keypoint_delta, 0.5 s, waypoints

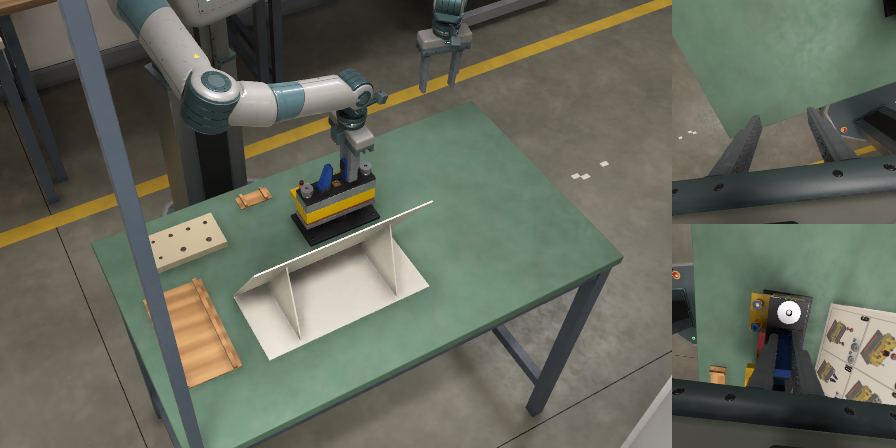R 58 1355 1295, 0 100 0, 48 0 -87, 19. L 289 1319 1582, 0 100 0, -96 0 -29, 68. Base. Camera 1506, 1 77 64, 100 -2 0

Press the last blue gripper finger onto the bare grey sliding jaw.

R500495500495499510506500491 L500500500 B500500500
